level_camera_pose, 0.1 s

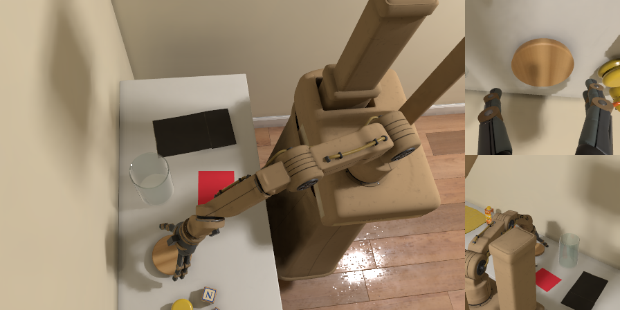R -97 974 166, -43 89 -17, 37 0 -93, 106, tips 0 -68 120, 10 67 121, -10 67 121. Camera 1835, 6 91 41, 100 -6 0
R476743292457589483537500407106t500500500i500500500m500500500

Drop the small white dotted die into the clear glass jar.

R477743292459590483535498407106t500505502i500496502m500497501
